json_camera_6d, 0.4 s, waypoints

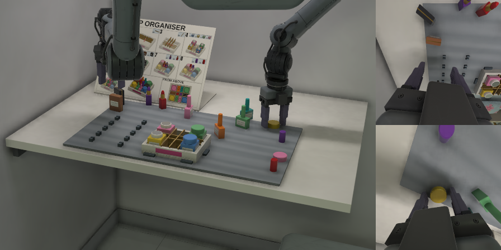R 281 -9 1893, -2 92 40, -93 12 -33, 56. L -249 -140 1884, -3 92 40, 87 22 -44, 66. Base. Camera 767, 3 -92 -40
{"right": {"position": [0.281, -0.009, 1.893], "rotation": [0.356, 0.383, -0.852, -0.934, 0.123, -0.335], "gripper": 0.056}, "left": {"position": [-0.249, -0.140, 1.884], "rotation": [0.490, -0.335, 0.805, 0.871, 0.218, -0.440], "gripper": 0.066}, "base": [0.000, 0.000, 0.000]}

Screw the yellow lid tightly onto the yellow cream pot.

{"right": {"position": [0.281, -0.009, 1.893], "rotation": [0.341, 0.386, -0.857, -0.940, 0.117, -0.321], "gripper": 0.048}, "left": {"position": [-0.249, -0.140, 1.883], "rotation": [0.479, -0.339, 0.810, 0.877, 0.218, -0.428], "gripper": 0.066}, "base": [0.000, 0.000, 0.000]}
